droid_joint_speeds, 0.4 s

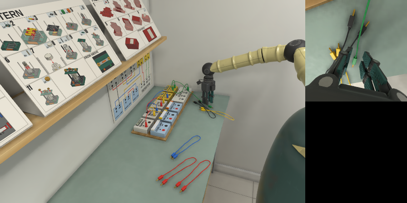R joints 115 51 44 83 -68 -70 -154, 814 -473 864, -5 0 -100, -9 -100 0, 32. Torso joints 600. Base. Camera 14 616 1647, 69 -52 -51, -63 -77 -6

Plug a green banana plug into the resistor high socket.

[-0.03, 0.00, -0.01, 0.00, 0.00, 0.03, -0.04, 0.80, 0.000, 0.000, 0.000, 0.000]
